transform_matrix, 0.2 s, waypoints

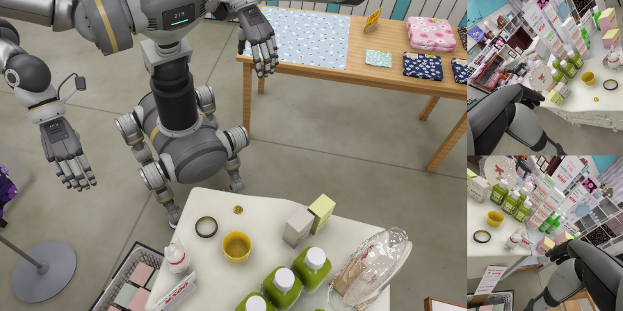R 489 -350 264, 0 0 -100, 100 0 0, 81, tips 13 -10 103, 18 89 104, 3 89 105, -11 90 102, -24 88 86. L 469 71 355, 0 0 -100, -100 3 0, 81, tips 13 10 103, 18 -89 104, 3 -89 105, -11 -90 102, -24 -88 86. Camera 1004 -271 806, -55 30 -78, 50 87 -2
right matrix: 0.000 1.000 0.000 0.489 1.000 0.000 0.000 -0.350 0.000 0.000 -1.000 0.264; gripper: 0.081; thumb: 0.013 -0.010 0.103; index: 0.018 0.089 0.104; middle: 0.003 0.089 0.105; ring: -0.011 0.090 0.102; little: -0.024 0.088 0.086
left matrix: -0.033 -0.999 -0.001 0.469 -0.999 0.033 0.001 0.071 -0.001 0.001 -1.000 0.355; gripper: 0.081; thumb: 0.013 0.010 0.103; index: 0.018 -0.089 0.104; middle: 0.003 -0.089 0.105; ring: -0.011 -0.090 0.102; little: -0.024 -0.088 0.086

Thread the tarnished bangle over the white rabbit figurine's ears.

right matrix: 0.000 1.000 0.000 0.489 1.000 0.000 0.000 -0.351 0.000 0.000 -1.000 0.264
left matrix: -0.230 -0.973 0.000 0.515 -0.973 0.230 -0.004 0.011 0.004 0.000 -1.000 0.295; thumb: 0.013 0.008 0.103; index: 0.018 -0.088 0.104; middle: 0.003 -0.087 0.105; ring: -0.011 -0.087 0.102; little: -0.023 -0.085 0.087
